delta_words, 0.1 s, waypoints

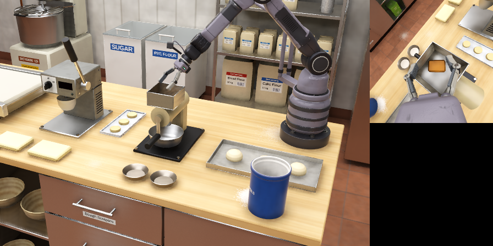R -61 626 1559, -65 70 -29, -44 -3 90, 64. Camera 1801, 1 45 89, 100 -2 0

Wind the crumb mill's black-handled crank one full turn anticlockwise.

R left 1 up 11 near 29 tipaway 7 ccw 2 tipleft 2
